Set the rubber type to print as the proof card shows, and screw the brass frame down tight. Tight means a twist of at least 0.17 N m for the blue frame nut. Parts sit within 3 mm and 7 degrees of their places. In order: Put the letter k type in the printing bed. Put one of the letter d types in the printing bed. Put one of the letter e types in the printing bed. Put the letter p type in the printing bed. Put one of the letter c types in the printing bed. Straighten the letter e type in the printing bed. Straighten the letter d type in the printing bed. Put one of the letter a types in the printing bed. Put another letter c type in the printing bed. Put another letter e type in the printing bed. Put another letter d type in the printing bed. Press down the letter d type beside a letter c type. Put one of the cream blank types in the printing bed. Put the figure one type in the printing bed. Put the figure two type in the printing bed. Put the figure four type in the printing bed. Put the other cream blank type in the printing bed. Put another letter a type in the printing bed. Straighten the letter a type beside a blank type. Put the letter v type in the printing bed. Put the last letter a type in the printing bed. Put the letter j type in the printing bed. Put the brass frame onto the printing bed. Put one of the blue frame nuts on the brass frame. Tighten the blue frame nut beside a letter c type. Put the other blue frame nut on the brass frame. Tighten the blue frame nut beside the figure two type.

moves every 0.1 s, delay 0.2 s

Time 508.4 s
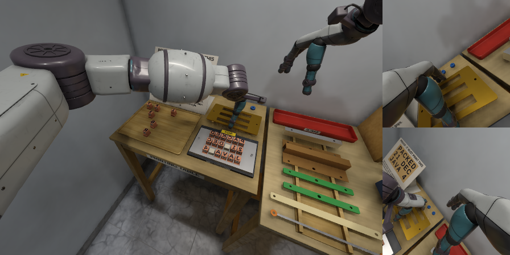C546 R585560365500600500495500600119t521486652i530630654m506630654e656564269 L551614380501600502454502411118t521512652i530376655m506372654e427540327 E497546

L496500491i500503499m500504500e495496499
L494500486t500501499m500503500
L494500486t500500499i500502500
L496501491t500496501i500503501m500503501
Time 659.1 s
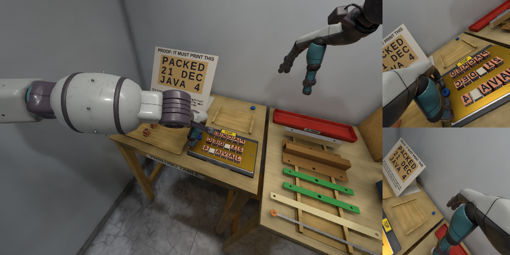C546 R585560365500600500495500600119t521486652i530630654m506630654e656564269 L506616348500600499463499407018t524469634i525415635m509446592e382544309 E497546

L500500500500491501500
L500501500500495501500
hold
L500500500500499500500
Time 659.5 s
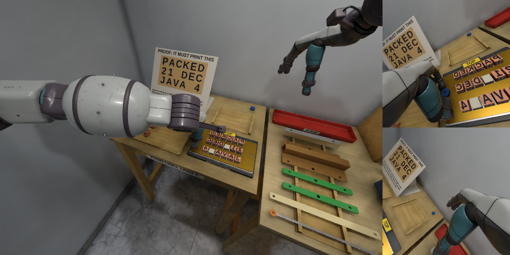C546 R585561365500600500495500600119t521486652i530630654m506630654e657564269 L506617348500600499482499402017t525468634i526415635m509446593e386546312 E497546

hold
hold
hold
hold
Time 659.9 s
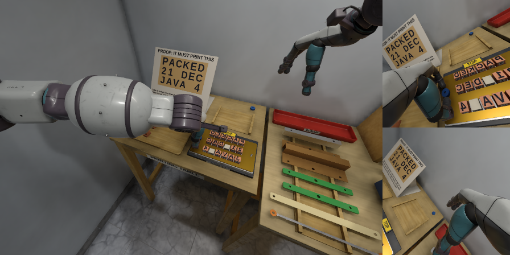C546 R585560365500600500495500600119t521486652i530630654m506630654e657564269 L506617348500600499484499401017t525468634i526415635m509446593e387546312 E497546

L501500499
L502501499
L502501499
hold
Lt500499500i500502500
Lt499496499i500505500
